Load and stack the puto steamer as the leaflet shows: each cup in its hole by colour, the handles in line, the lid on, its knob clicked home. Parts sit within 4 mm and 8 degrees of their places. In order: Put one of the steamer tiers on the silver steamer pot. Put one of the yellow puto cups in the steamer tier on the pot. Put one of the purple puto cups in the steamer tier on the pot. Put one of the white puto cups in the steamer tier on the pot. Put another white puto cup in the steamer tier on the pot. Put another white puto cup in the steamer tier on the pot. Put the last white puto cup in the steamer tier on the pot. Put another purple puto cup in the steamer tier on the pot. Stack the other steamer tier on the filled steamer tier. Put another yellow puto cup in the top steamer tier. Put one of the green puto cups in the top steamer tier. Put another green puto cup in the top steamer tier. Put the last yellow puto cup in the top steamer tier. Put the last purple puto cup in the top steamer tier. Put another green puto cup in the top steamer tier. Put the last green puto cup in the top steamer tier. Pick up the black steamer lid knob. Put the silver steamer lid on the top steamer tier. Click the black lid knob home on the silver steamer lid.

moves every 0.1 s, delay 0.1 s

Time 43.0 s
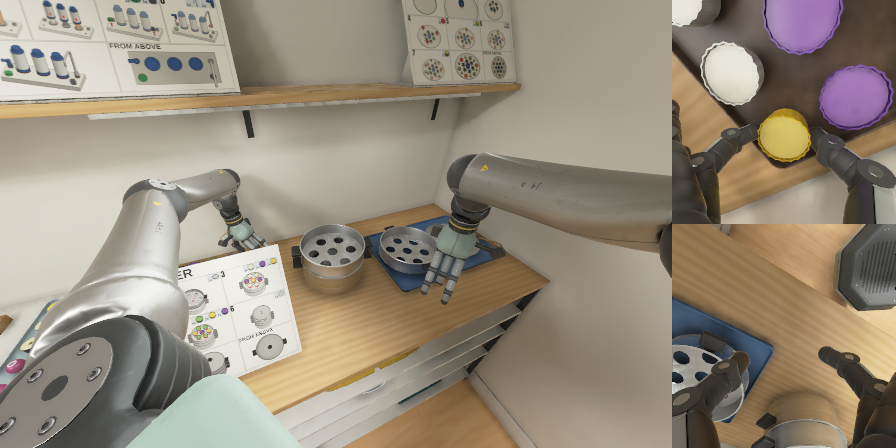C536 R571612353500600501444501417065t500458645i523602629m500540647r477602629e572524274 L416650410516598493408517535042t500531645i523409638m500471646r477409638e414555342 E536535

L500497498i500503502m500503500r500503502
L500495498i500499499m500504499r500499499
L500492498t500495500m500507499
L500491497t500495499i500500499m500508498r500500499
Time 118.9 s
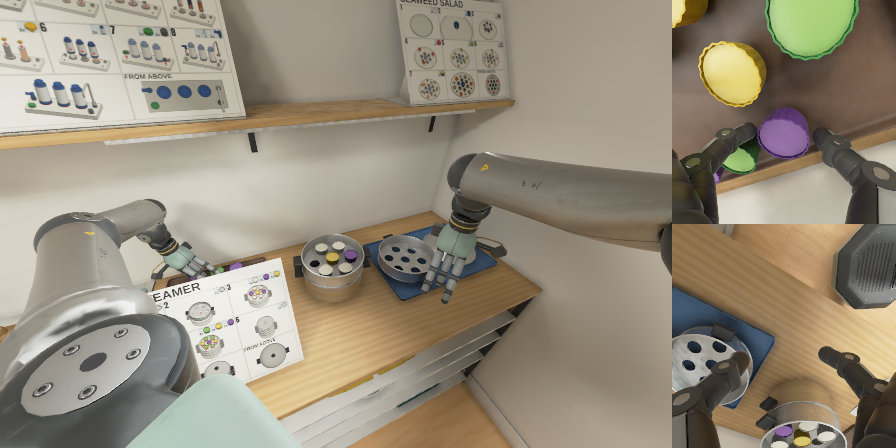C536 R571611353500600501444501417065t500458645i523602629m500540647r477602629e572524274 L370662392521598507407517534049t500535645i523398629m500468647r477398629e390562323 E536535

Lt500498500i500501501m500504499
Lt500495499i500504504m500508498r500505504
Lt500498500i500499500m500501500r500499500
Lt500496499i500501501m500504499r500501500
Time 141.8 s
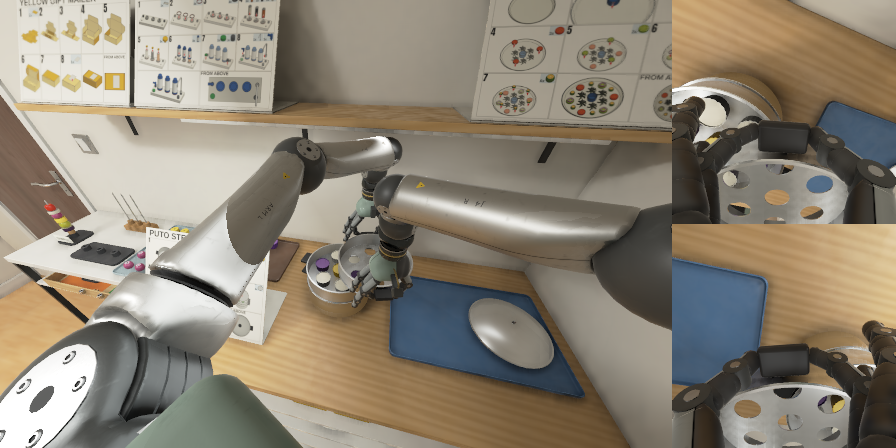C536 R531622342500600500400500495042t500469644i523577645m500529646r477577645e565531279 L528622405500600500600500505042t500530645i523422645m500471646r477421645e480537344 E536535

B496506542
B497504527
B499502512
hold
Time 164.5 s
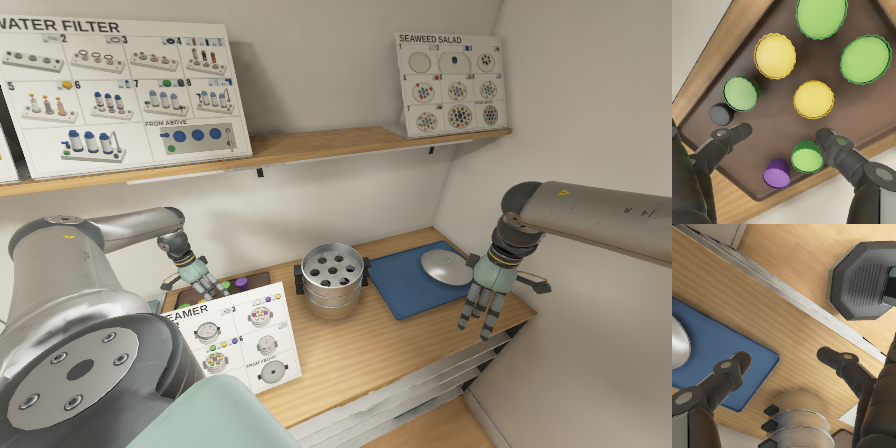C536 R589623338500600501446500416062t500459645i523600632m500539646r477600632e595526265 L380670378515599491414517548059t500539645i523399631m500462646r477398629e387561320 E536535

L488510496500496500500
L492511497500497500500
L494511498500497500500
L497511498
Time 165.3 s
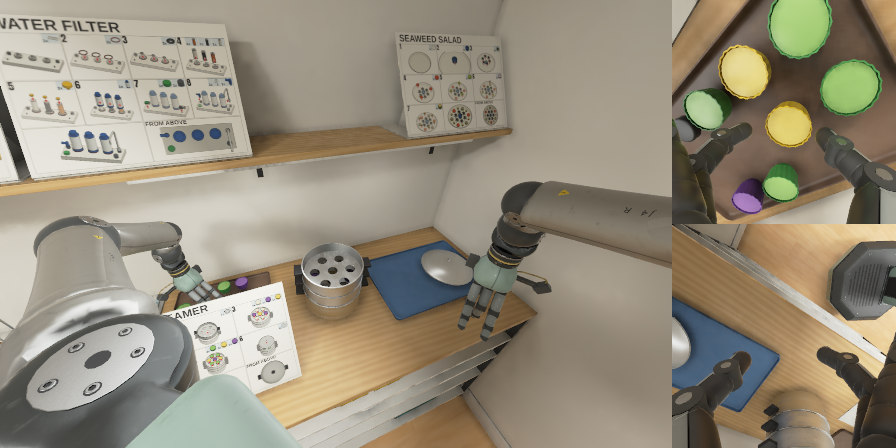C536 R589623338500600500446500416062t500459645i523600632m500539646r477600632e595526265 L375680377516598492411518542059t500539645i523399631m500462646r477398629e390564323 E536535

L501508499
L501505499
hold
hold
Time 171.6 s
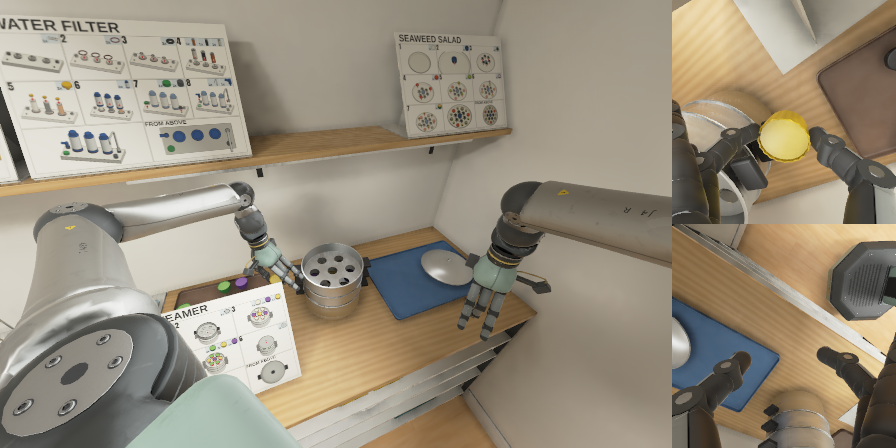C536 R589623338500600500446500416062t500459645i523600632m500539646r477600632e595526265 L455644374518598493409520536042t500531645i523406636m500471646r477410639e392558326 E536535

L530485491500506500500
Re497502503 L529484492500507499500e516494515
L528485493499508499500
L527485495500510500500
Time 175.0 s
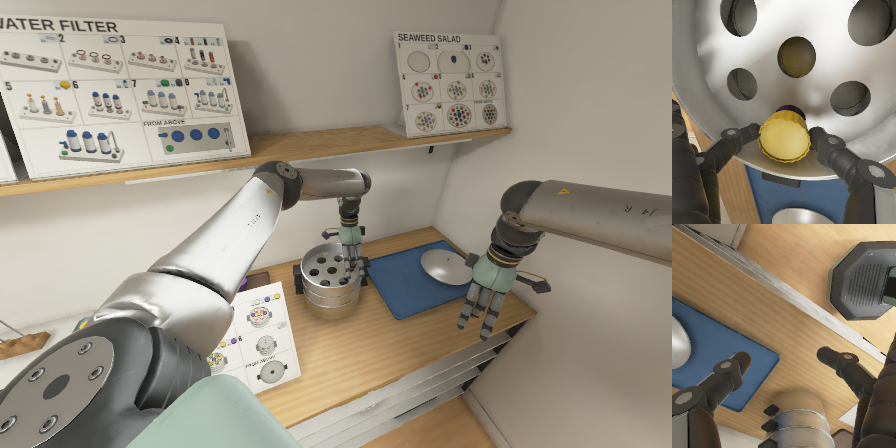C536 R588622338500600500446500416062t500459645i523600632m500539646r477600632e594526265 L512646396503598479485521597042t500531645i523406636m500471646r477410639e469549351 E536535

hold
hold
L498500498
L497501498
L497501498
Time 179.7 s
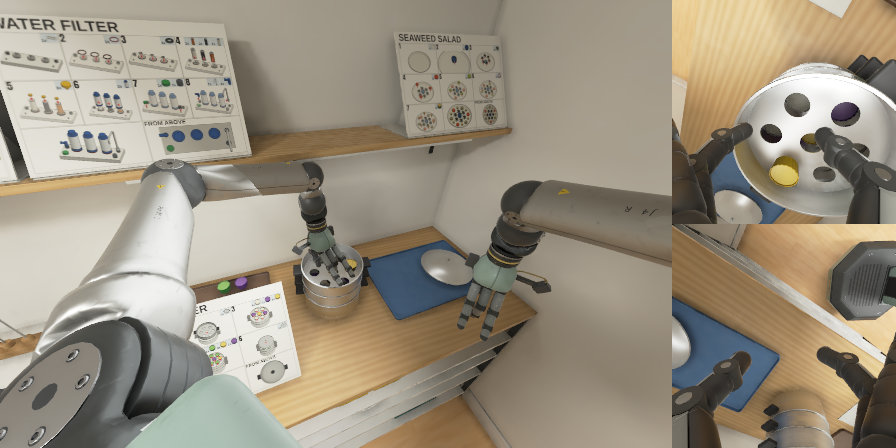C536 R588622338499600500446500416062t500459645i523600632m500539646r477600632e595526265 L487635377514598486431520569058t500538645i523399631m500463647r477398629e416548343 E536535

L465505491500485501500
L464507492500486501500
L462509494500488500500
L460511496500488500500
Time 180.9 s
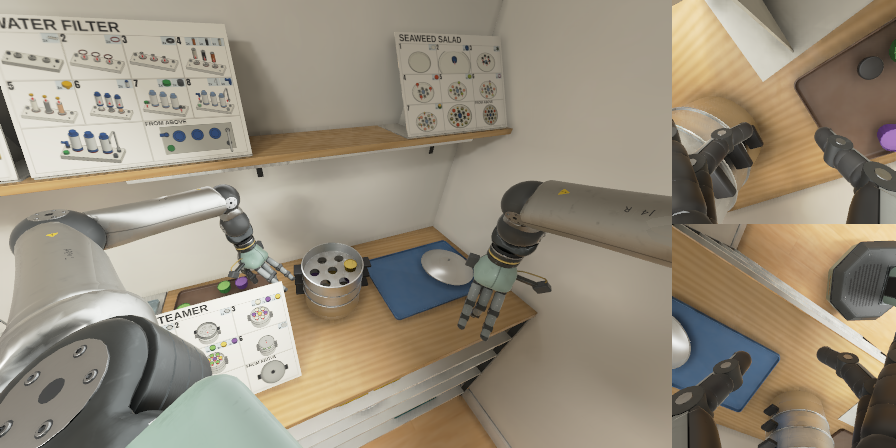C536 R589622338500600501446500416062t500459645i523600632m500539646r477600632e595526265 L434650375518598493407519532058t500538645i523399631m500463647r477398629e385559318 E536535

L456510499501498501500
L456510499
L456509498
L458508497
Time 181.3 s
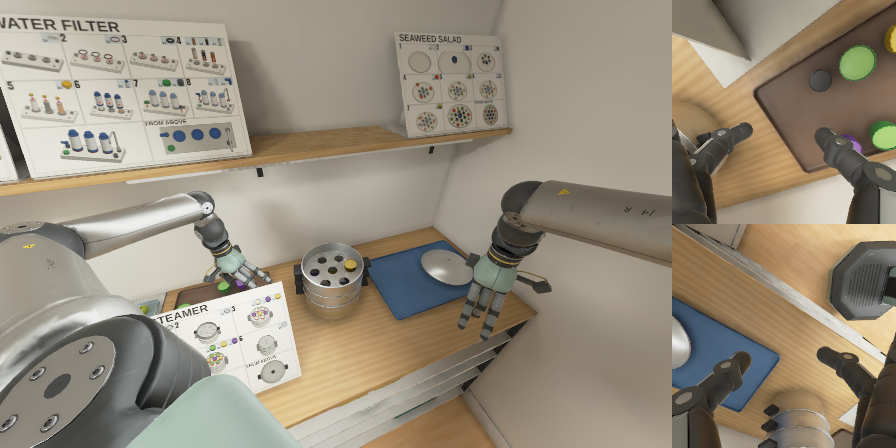C536 R589622338500600501446500416062t500459645i523600632m500539646r477600632e595526265 L414654376518598494407519530058t500538645i523399631m500463647r477398629e381560312 E536535

L459508496
L459508496500501501500
L460508496
L461508496500502501500
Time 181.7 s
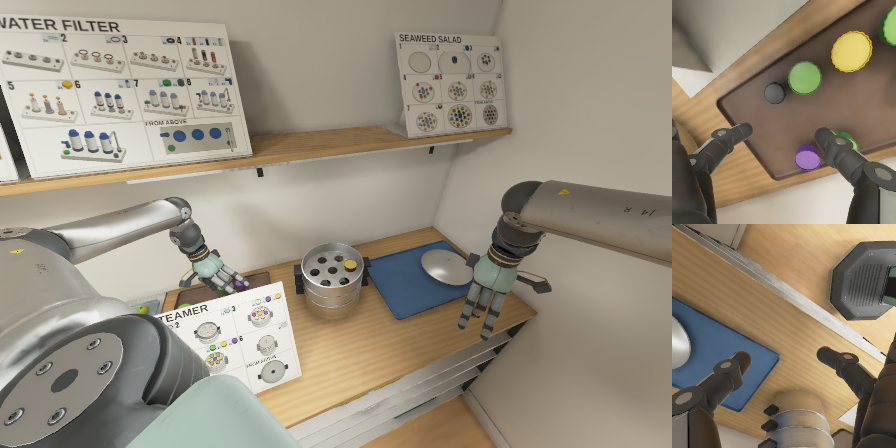C536 R589622338500600501446500416062t500459645i523600632m500539646r477600632e595526265 L396658375517598493407518531058t500538645i523399631m500463647r477398629e380560310 E536535

L463508495
L464508495501502500500
L466508497501502500500
L468509496500502501500
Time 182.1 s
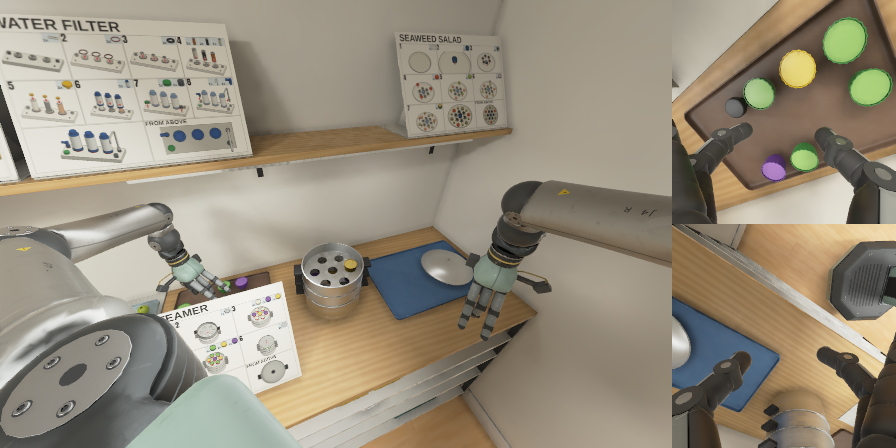C536 R589622338500600500446500416062t500459645i523600632m500539646r477600632e595526265 L380663373517598493408518534058t500538645i523399631m500463647r477398629e381560311 E536535

L470509496500503501500
L473508495
L476508495501502500500
L479508496501503501500
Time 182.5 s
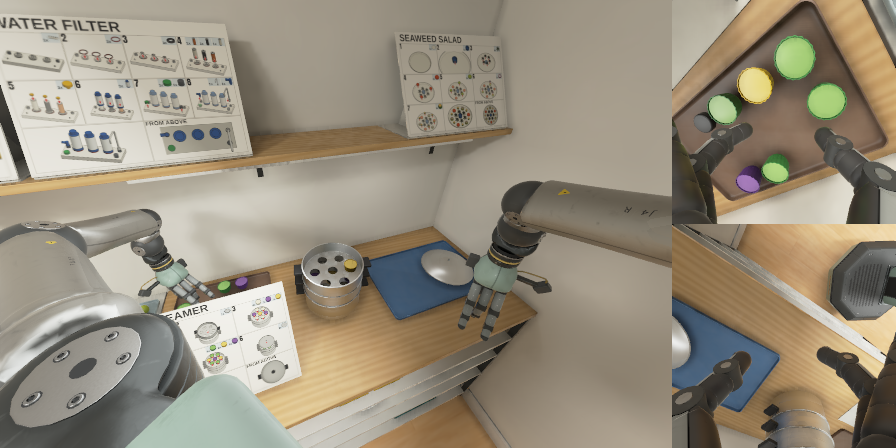C536 R589622338500600500446500416062t500459645i523600632m500539646r477600632e595526265 L367667372516598492409518537058t500538645i523399631m500463647r477398629e384561316 E536535

L482508497
L487509498500502500500
L490511498500502500500
L493512498
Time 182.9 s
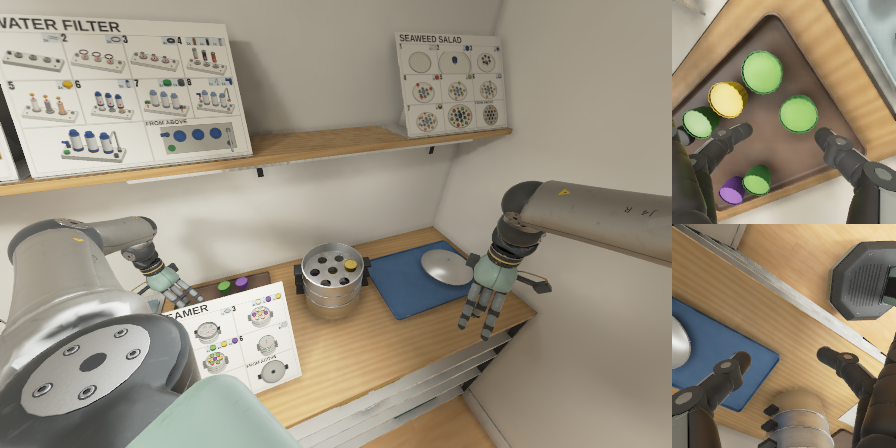C536 R589622338500600501446500416062t500459645i523600632m500539646r477600632e595526265 L360672372516598492410518541058t500538645i523399631m500463647r477398629e387563320 E536535

L496511498501501501500
L498511497
L500512498500501500500
L500512498
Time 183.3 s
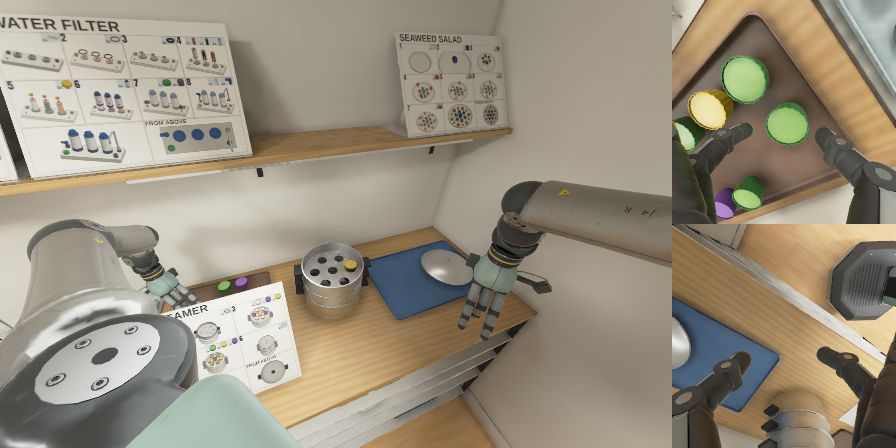C536 R589622338500600500446500416062t500459645i523600632m500539646r477600632e595526265 L358678371515598492411517542058t500538645i523399631m500463647r477398629e389565322 E536535

L501511499
L501509499
L500506498
L500502497
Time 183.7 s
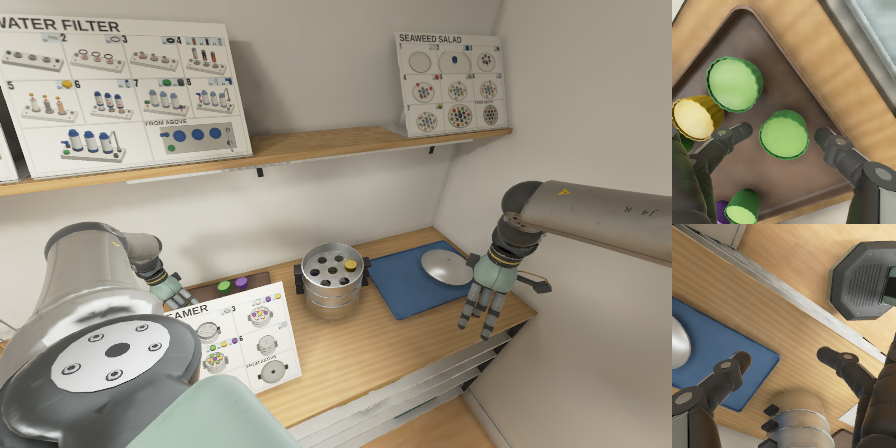C536 R589622338500600500446500416062t500459645i523600632m500539646r477600632e595526265 L358683371516598491411518542058t500538645i523399631m500463647r477398629e391568323 E536535

L501499498
hold
hold
hold
hold
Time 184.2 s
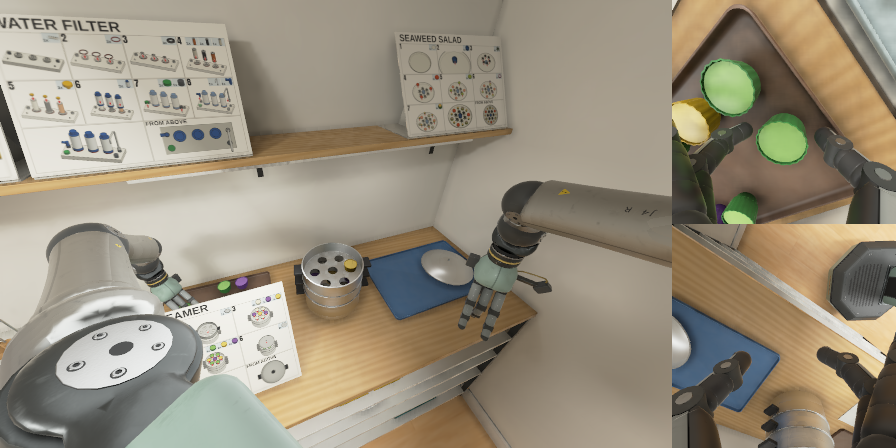C536 R589622338500600500446500416062t500459645i523600632m500539646r477600632e595526265 L358683371515598492411518542058t500538645i523399631m500463647r477398629e391568323 E536535

L502498500
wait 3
Lt500497500m500503500
Lt500495500m500505500
Lm500505500
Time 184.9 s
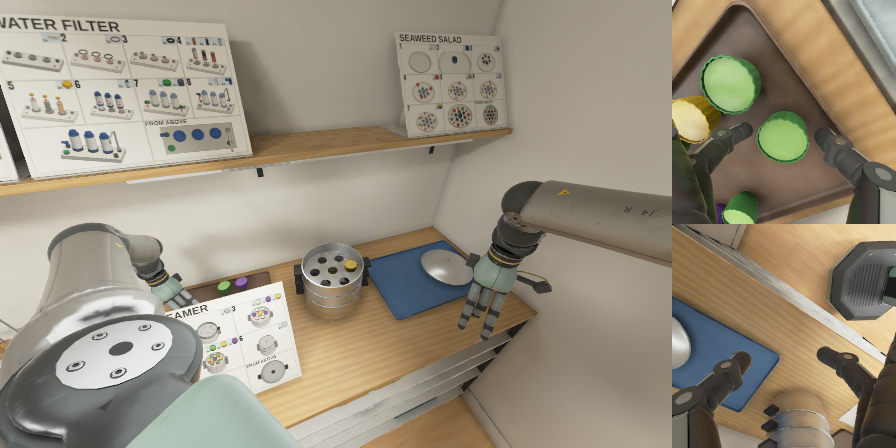C536 R589622338500600500446500416062t500459645i523600632m500539646r477600632e595526265 L358683372516598492411518542056t500538645i523399631m500464647r477398629e391568324 E536535

Lt500495500m500505500
Lt500499500m500501500
Lt500496500i500500499m500506499r500502502
Lt500499500i500498498m500501500r500499500
Li500498498m500501500
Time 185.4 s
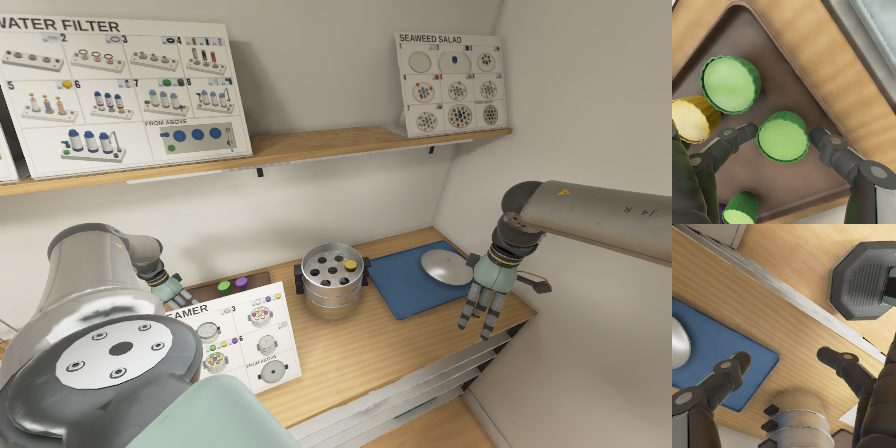C536 R589622338500600500446500416062t500459645i523600632m500539646r477600632e595526265 L358683372516598492411518542045t500533645i523401632m500470646r477398629e391568324 E536535

Lt500496499i500498498m500506499r500502502
Lt500495499i500502501m500507499r500506505
Li500503503r500506505
Lt500495499i500503502m500506499r500506505
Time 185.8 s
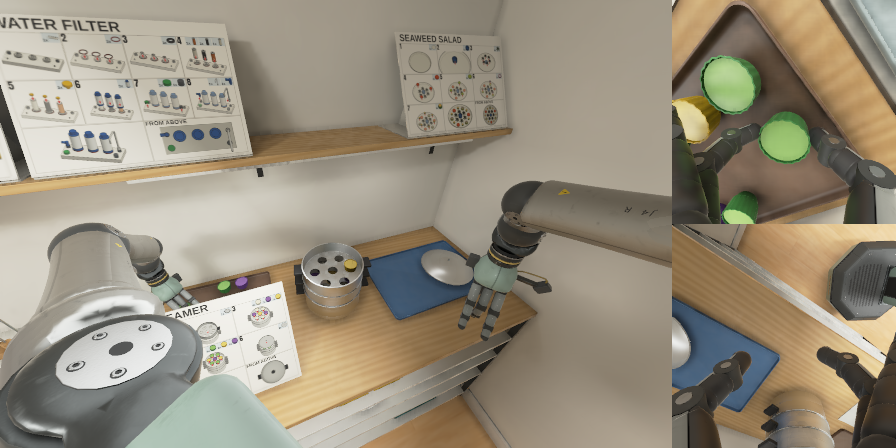C536 R589622338500600500446500416062t500459645i523600632m500539646r477600632e595526265 L358683372516598492411518542042t500532645i523404635m500472646r477402633e391568324 E536535

Li500501501r500506505
Li500501501r500506505
Li500503502r500503502
L501497498i500501501r500500499
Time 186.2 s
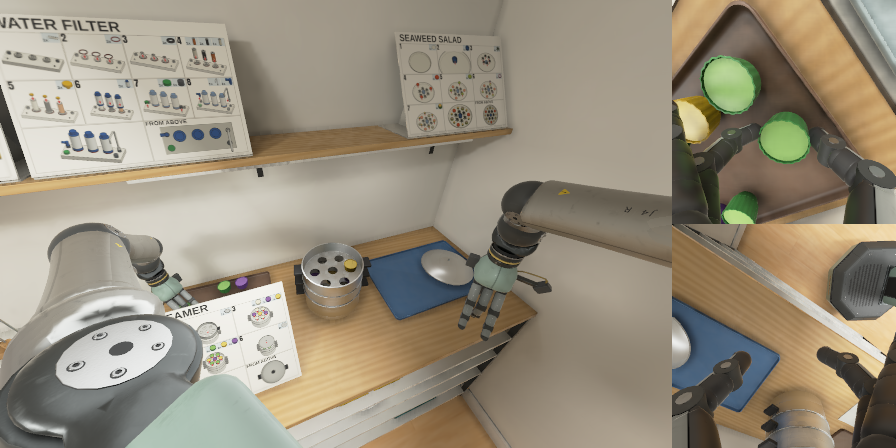C536 R589622338500600500446500416062t500459645i523600632m500539646r477600632e595526265 L358683372515598492411518542042t500531644i523407637m500472646r477409638e391568324 E536535

L501495499
L500493499i500501500r500497498
L501491499i500501500
L501488498
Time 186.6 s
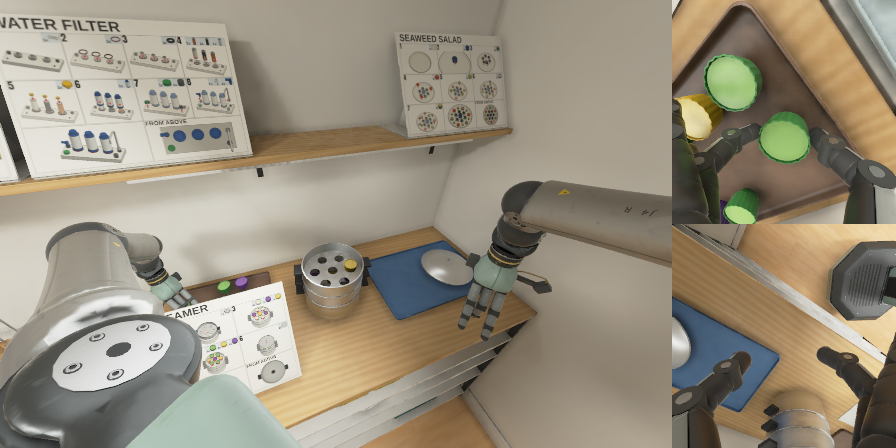C536 R589622338500600500446500416062t500459645i523600632m500539646r477600632e595526265 L358681372515598492411518542042t500531644i523408638m500472646r477409638e390567323 E536535

L501486498i500504502
L501485498500499500500i500505503
L502485498
L503485498500498500500
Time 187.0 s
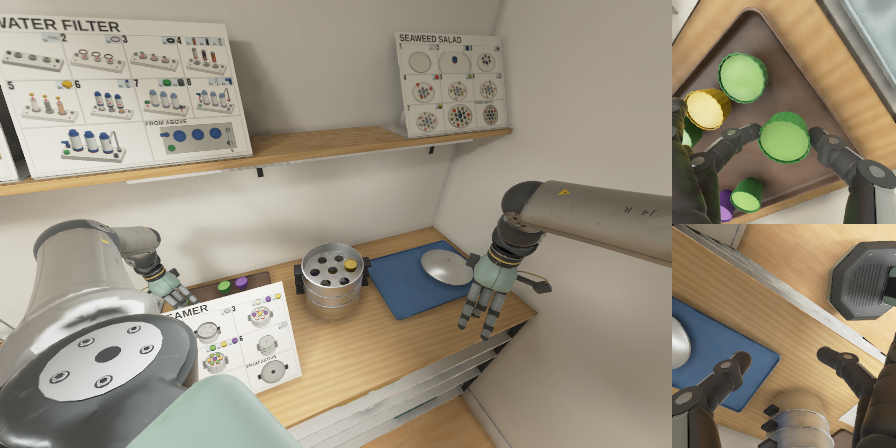C536 R589622338500600500446500416062t500459645i523600632m500539646r477600632e595526265 L359676372515598492411517541042t500531644i523412640m500472646r477407637e389564322 E536535

L504485499500496500500
L506486499500496500500
L509485498500495500500
L513486498500494500500
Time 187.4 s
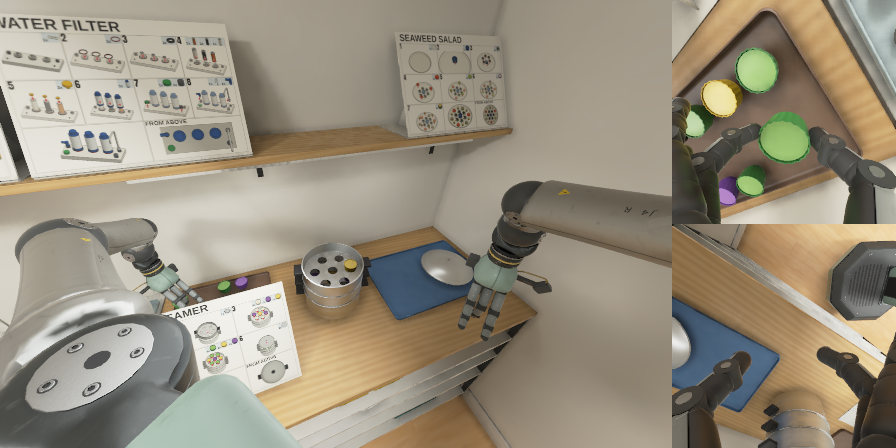C536 R589622338500600500446500416062t500459645i523600632m500539646r477600632e595526265 L362669372516599493408517534042t500531644i523413640m500472646r477407637e386562318 E536535

L516486498500493500500
L520487499500493499500
L524487500500492499500
L527487500500491500500e493493491
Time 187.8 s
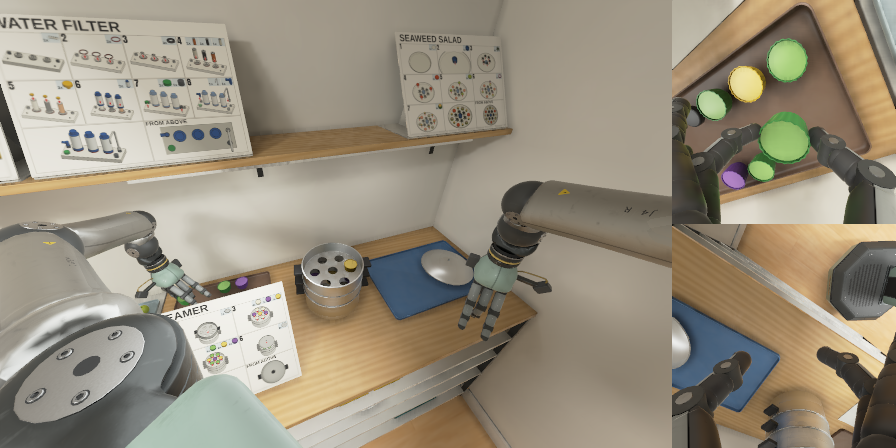C536 R589622338500600500446500416062t500459645i523600632m500539646r477600632e595526265 L369665373517598495405518525042t500531644i523413640m500472646r477407637e381560312 E536535

L528487500500491500500
L529487499500491499500
L531487498500490499500
L533487497500490499500
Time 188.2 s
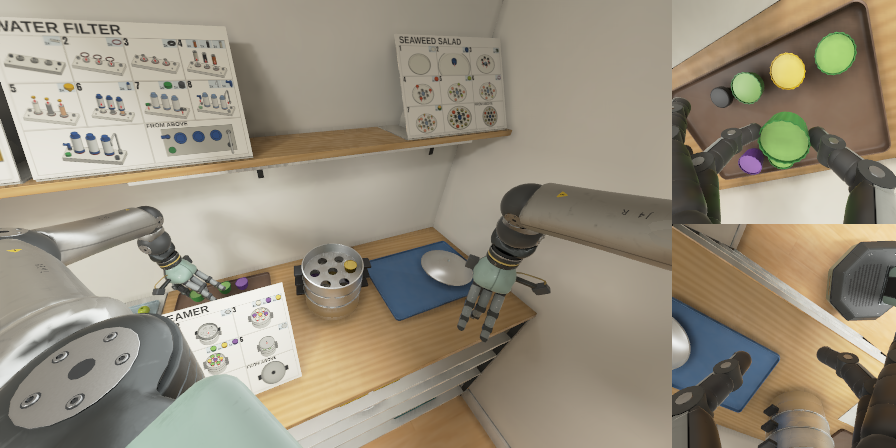C536 R589624338499600500446500416062t500459645i523600632m500539646r477600632e596527265 L384660373518598498402518509042t500531644i523413640m500472646r477407637e378559306 E536535

L535488498500491499500
L536488500500491499500
L537487500500490499500
L538486500500491499500
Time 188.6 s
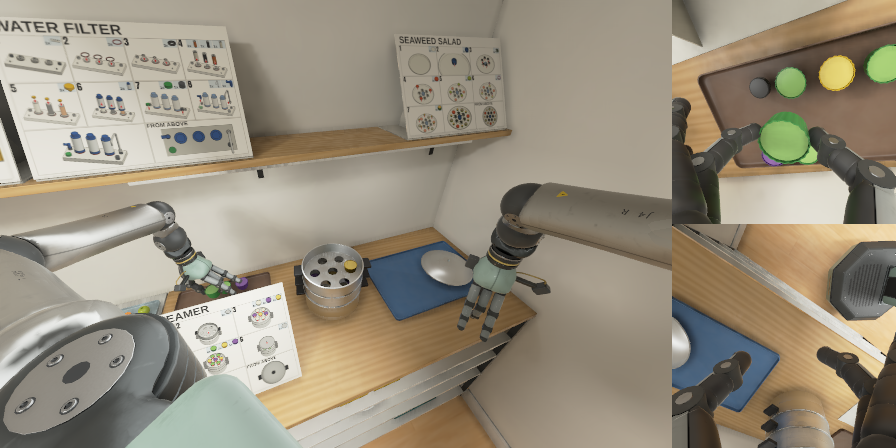C536 R589623338500600500446500416062t500459645i523600632m500539646r477600632e595527265 L397656373518598500402518497042t500531644i523413640m500472646r477407637e376559304 E536535

L539486501500491499500
L541486502500491499500
L540488500500492500500
L541488500500493500500
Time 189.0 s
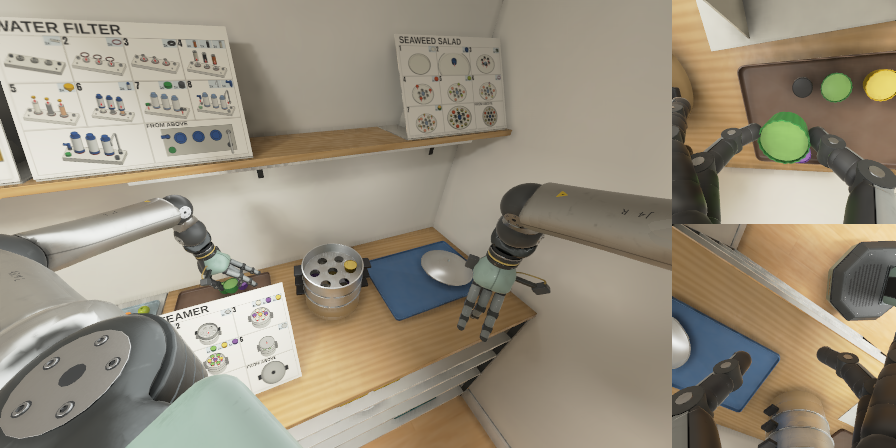C536 R589623338500600500446500416062t500459645i523600632m500539646r477600632e595527265 L415651374518598503403519484042t500531644i523413640m500472646r477407637e377559305 E536535

L540488500500493499500
L541487501500494499500
L541487501500494499500
L540488501500495499500e512503519
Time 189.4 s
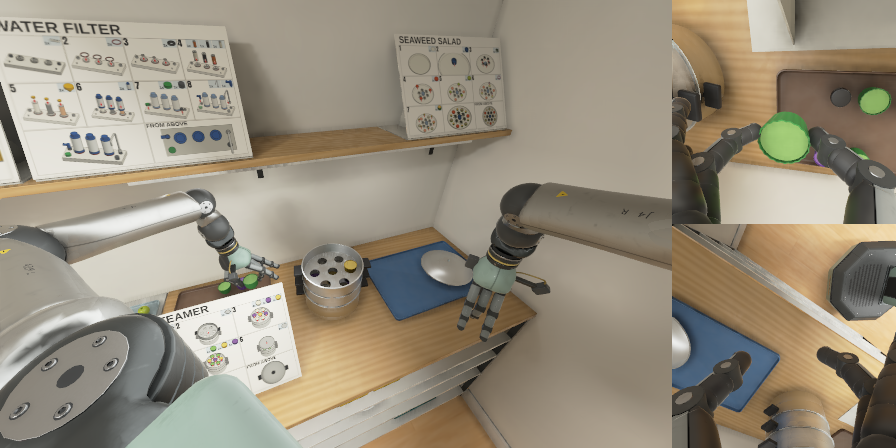C536 R589623338500600500446500416062t500459645i523600632m500539646r477600632e595527265 L434645375519598505406520473042t500531644i523413640m500472646r477407637e380558311 E536535

L540488502500496499500
L539487502
L540487502500498500500
L540487502
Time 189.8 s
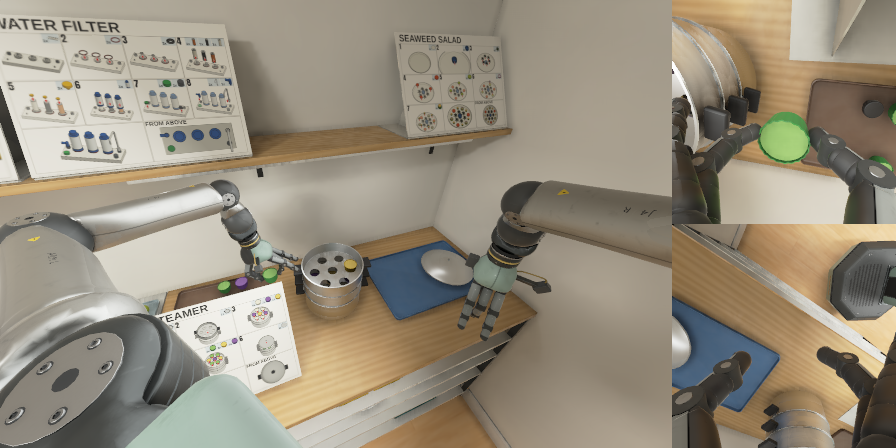C536 R589623338500600501446500416062t500459645i523600632m500539646r477600632e595526265 L449640377519598505407520470042t500531644i523413640m500472646r477407637e386558320 E536535

L539487503
L538487505
L535489506501501499500
L533492507501502499500
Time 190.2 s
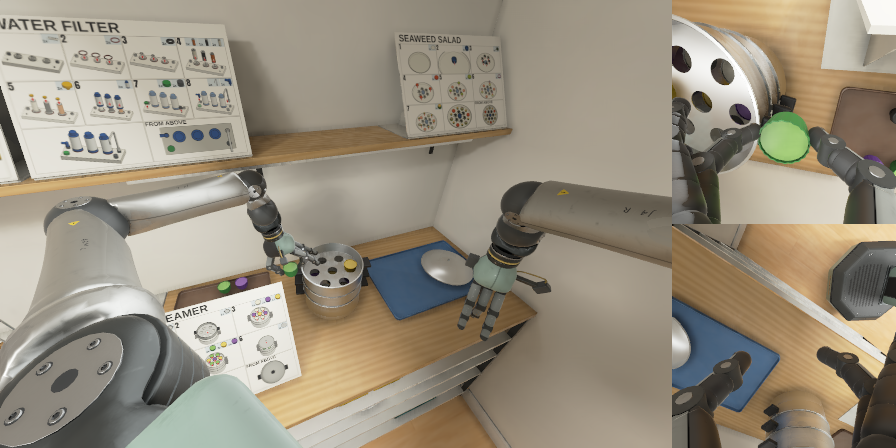C536 R589623338500600500446500416062t500459645i523600632m500539646r477600632e595526265 L466635379519598506407520470042t500531644i523413640m500472646r477407637e395556329 E536535

L531495507500503500500
L529499507500504500500
L527504507501505500500
L525509508501506500500
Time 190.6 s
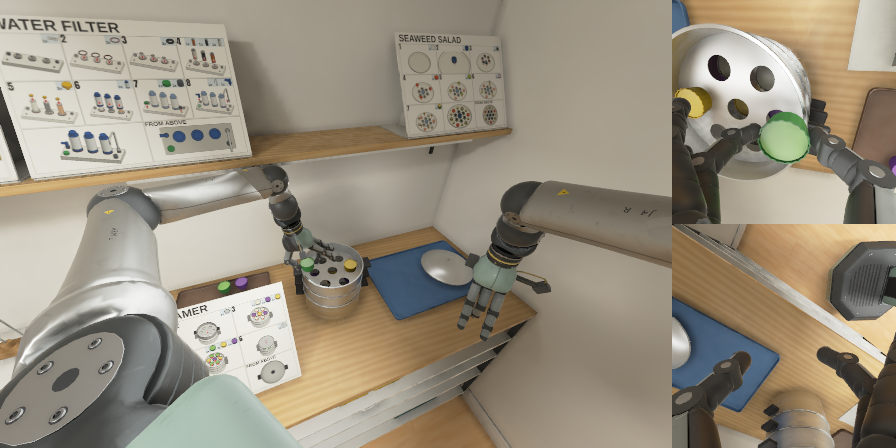C536 R588623338500600500446500416062t500459645i523600632m500539646r477600632e595526265 L478636383520598505405520476042t500531644i523413640m500472646r477407637e405556337 E536535

L522511509500506500500e524499515
L521512510500506499500
L520511511501505499500t500496500i500499500r500499499
L520510511501505500500
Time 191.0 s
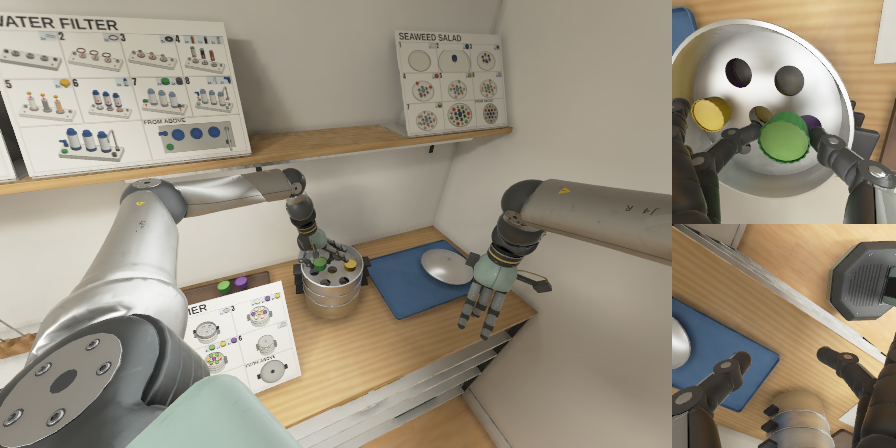C536 R588622338500600500446500416062t500459645i523600632m500539646r477600632e595526265 L489641389521598503403521485042t500531645i523412640m500472646r477407637e415555343 E536535

L520508512500505500500
L519505513500504500500t500497499m500505499
L518502515501504500500i500499499m500503499r500496497
L515500516501506500500t500498500i500497498r500495496
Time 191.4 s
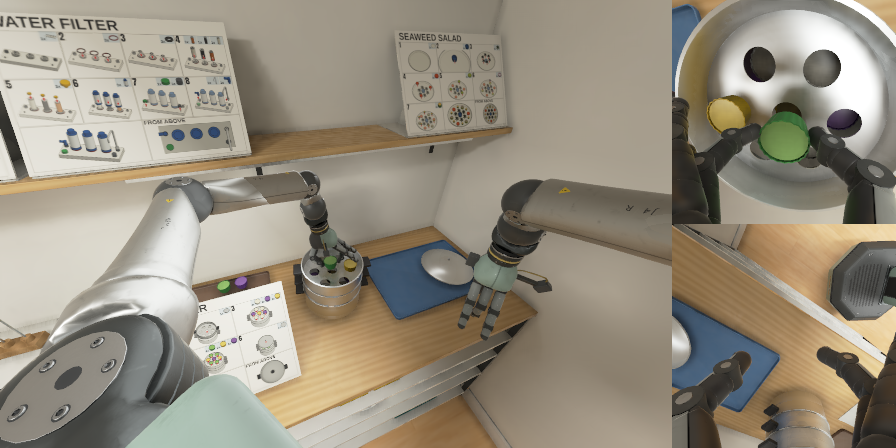C536 R588622338500600500446500416062t500459645i523600632m500539646r477600632e595526264 L496643395521598502403521491042t500531645i523411640m500472646r477409638e425556347 E536535

L513499516500509500500i500496497r500494495
L510499515500513500500t500496499m500506499r500495496
L507499515501516500500i500500499r500497497
L505500516501518500500i500502501r500498498
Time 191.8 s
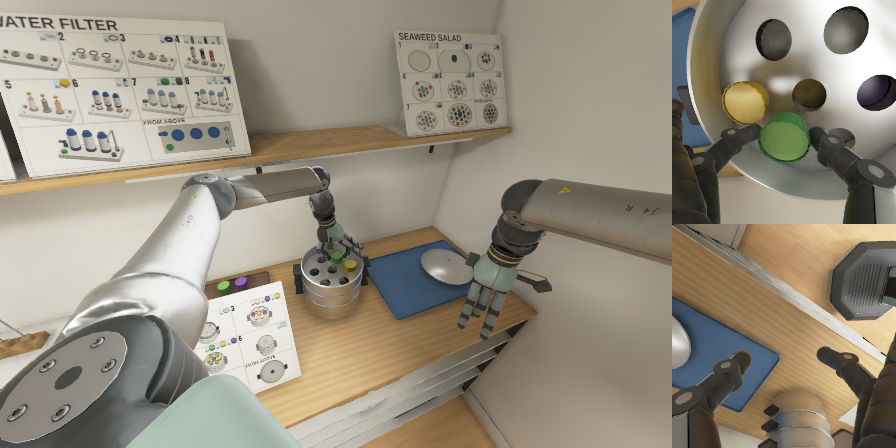C536 R588622338500600500446500416062t500459645i523600632m500539646r477600632e595525264 L501644404520598497403521512042t500531645i523409638m500472646r477407637e437556350 E536535

L503502515501519500500i500503502
L501502511501517500500m500505499
L500501506501512500500i500501501
L500500503500508500500
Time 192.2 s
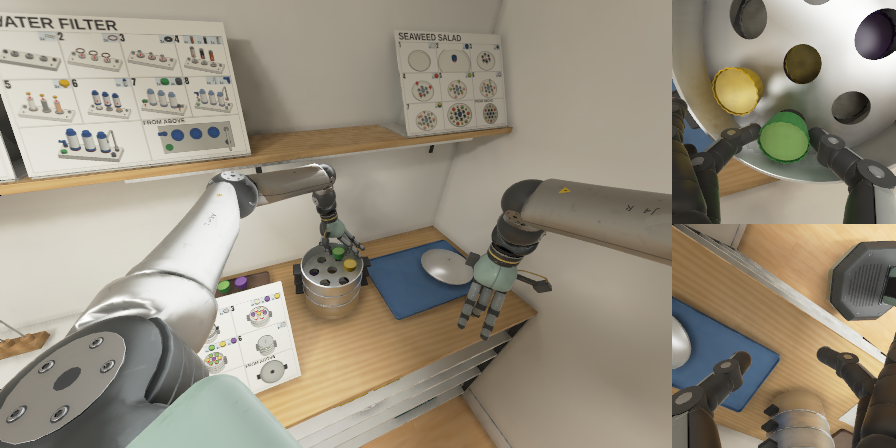C536 R588622338500600500446500416062t500459645i523600632m500539646r477600632e594525264 L501645408520598493408521532042t500531645i523411639m500472646r477410639e447555352 E536535

hold
hold
hold
hold
hold
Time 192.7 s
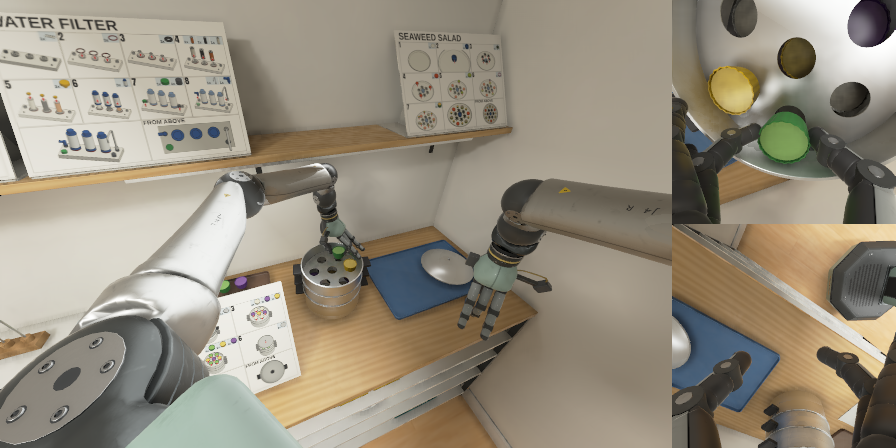C536 R588622338500600500446500416062t500459645i523600632m500539646r477600632e595525264 L501645409519598492409521535042t500531645i523411639m500472646r477410639e449555352 E536535

hold
L499499496
hold
hold
hold
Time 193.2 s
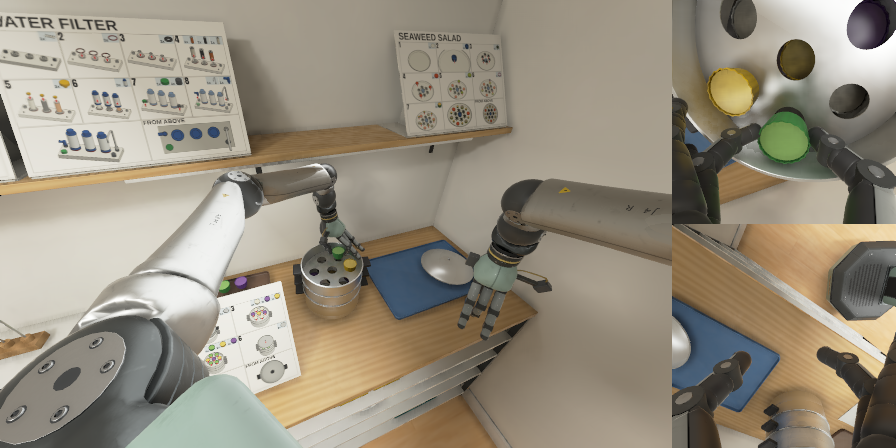C536 R588622338500600500446500416062t500459645i523600632m500539646r477600632e595525264 L501645408519598492409521535042t500531645i523411639m500472646r477410639e448555352 E536535

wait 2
L500500497
L500501497
L500501497
L500502498
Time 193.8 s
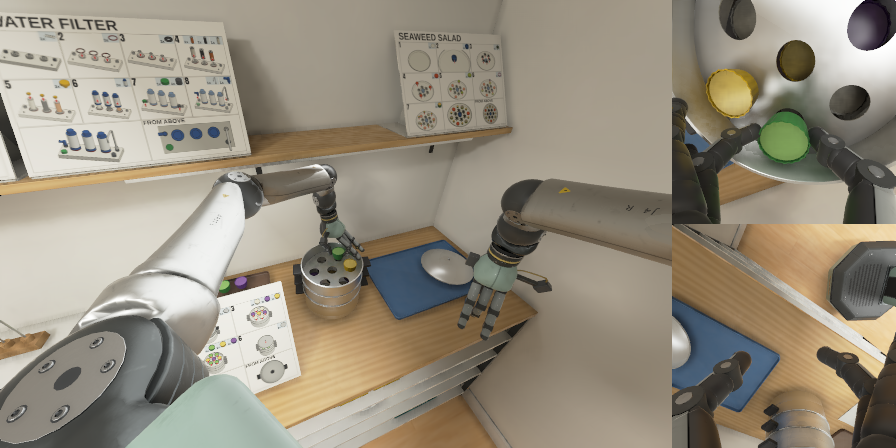C536 R588622338500600500446500416062t500459645i523600632m500539646r477600632e595525264 L501646408519598492409521535042t500531645i523411639m500472646r477410639e448556352 E536535

L500503498
L500502497
L500501497
hold
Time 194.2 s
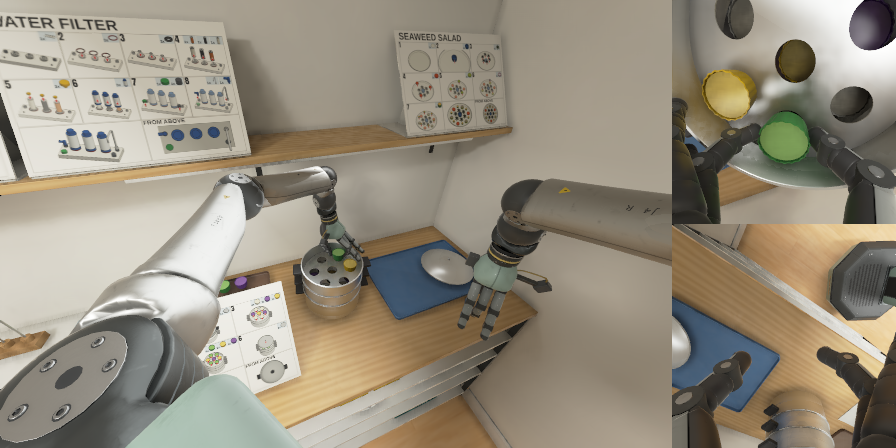C536 R588622338500600500446500416062t500459645i523600632m500539646r477600632e595525264 L501648408519598492409521535042t500531645i523411639m500472646r477410639e448557352 E536535

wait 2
Lt500498500m500503500r500498499
Lt500501500m500501500r500499500
Lm500499500
Lt500501500
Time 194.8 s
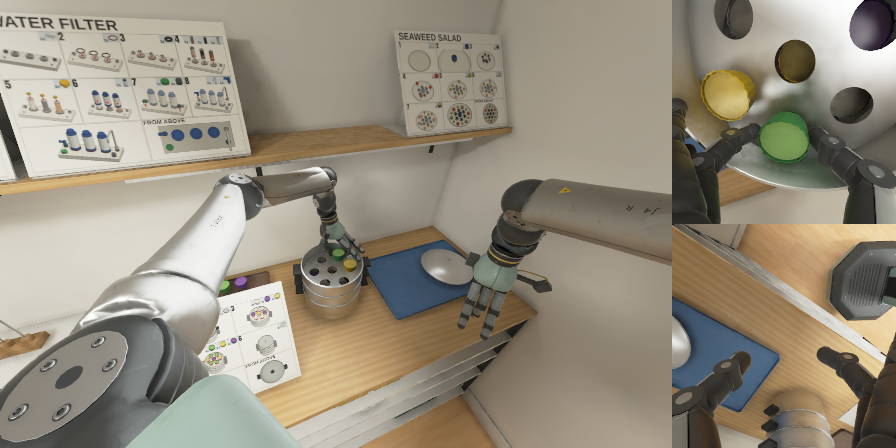C536 R588622338500600500446500416062t500459645i523600632m500539646r477600632e595525264 L501648408519598492409521535043t500532645i523411639m500471647r477410639e448557352 E536535

Lt500501500m500499500
Lt500501500m500499500
Lt500505500i500499499m500495500
Li500493495m500495500r500493495
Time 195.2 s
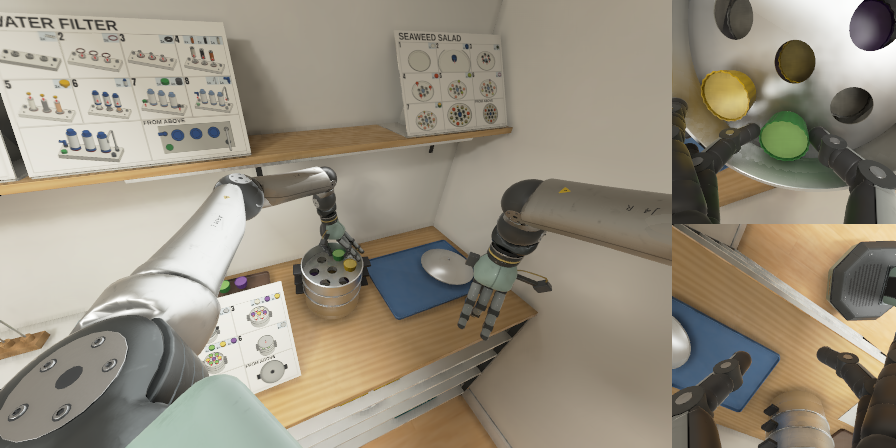C536 R588622338500600500446500416062t500459645i523600632m500539646r477600632e595525264 L501648408519598492409521535047t500533645i523411639m500469646r477411640e448557352 E536535

Li500490493r500491493
Li500491493r500494495
Li500493495r500496496
Li500496496m500499500r500496496
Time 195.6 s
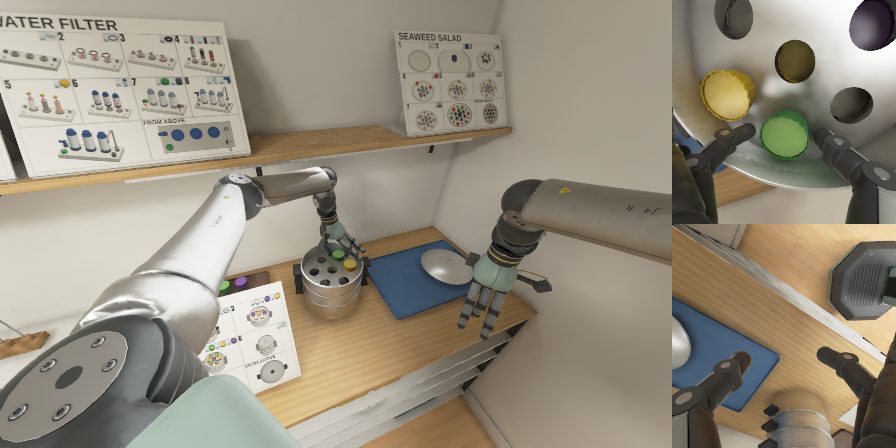C536 R588622338500600500446500416062t500459645i523600632m500539646r477600632e595525264 L501648408519598492409521535054t500537645i523401632m500465646r477407637e448557352 E536535

Li500497497r500495496
hold
hold
L500499498501500500500t500502500m500498500e501497500
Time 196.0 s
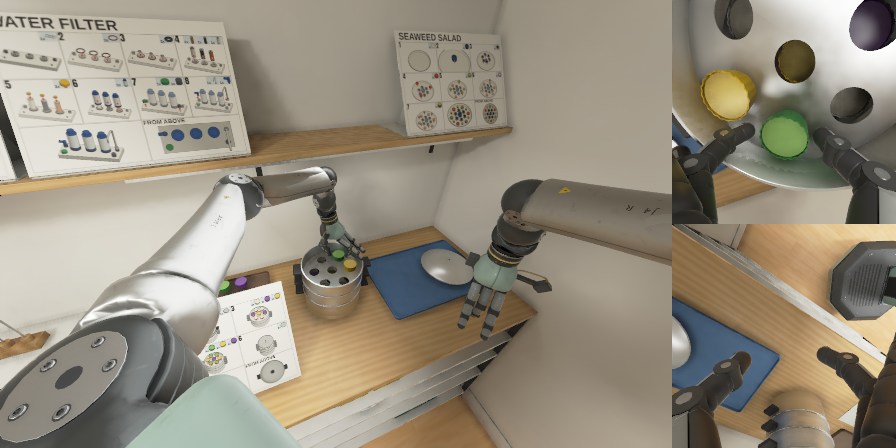C536 R588622338500600500446500416062t500459645i523600632m500539646r477600632e595525264 L501648408519598492409521535054t500537645i523398629m500465646r477405636e448557352 E536535

Re498502503 L499498497503500499500r500496497e495497500
L498496497505499498500m500498500
L499495498507498497500r500496497
L499497497507498498500r500496496
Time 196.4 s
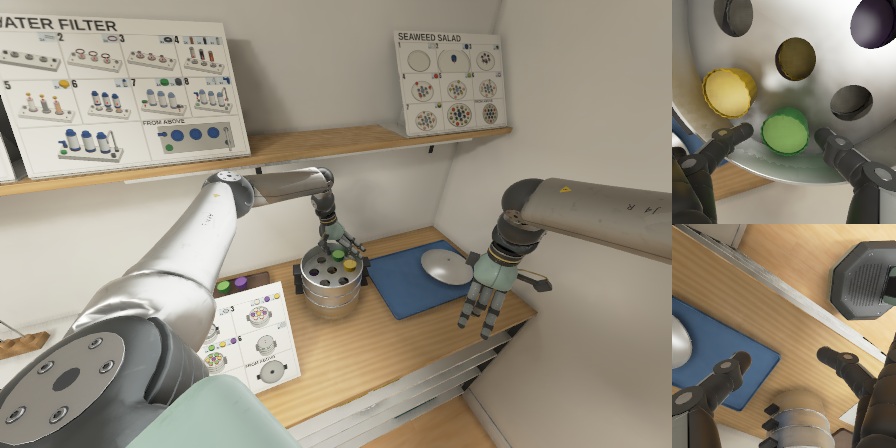C536 R588622338500600500446500416062t500459645i523600632m500539646r477600632e594525265 L500647408522598499409521535058t500538645i523398629m500463646r477402633e440556351 E536535

L500493498507497497500r500496496
L499492497507496497500
L497492495507495497500
L495491492505494498500
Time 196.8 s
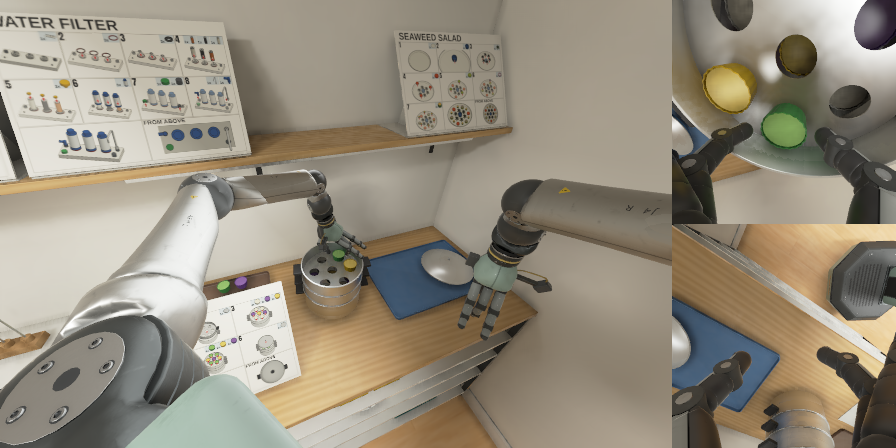C536 R588622338499600500446500416062t500459645i523600632m500539646r477600632e595525264 L500644407525596512407521531058t500539645i523398629m500463646r477398629e430555349 E536535

L492492490502492499500
L490492486501491500500
L487493483500490500500
L484493482500489500500
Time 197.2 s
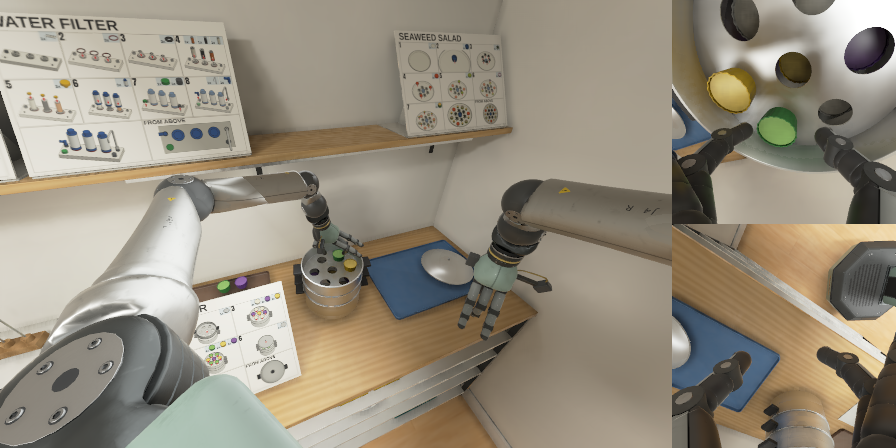C536 R588622338499600500446500416062t500459645i523600632m500539646r477600632e595525264 L496642403524596516404521520058t500539645i523398629m500463646r477398629e421555346 E536535

L480492481500488500500
L478491481500488500500
L477490481499488501500
L476490482497488501500
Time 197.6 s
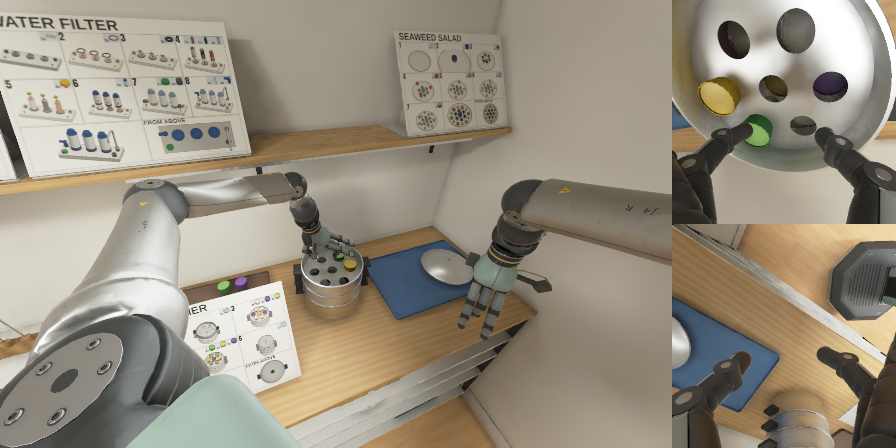C536 R588622338499600500446500416062t500459645i523600632m500539646r477600632e595525265 L486638395521596520402520502058t500539645i523398629m500463646r477398629e411555341 E536535

L474491483496489500500
L472494482496489500500
L469496482496489500500
L467498483495489500500
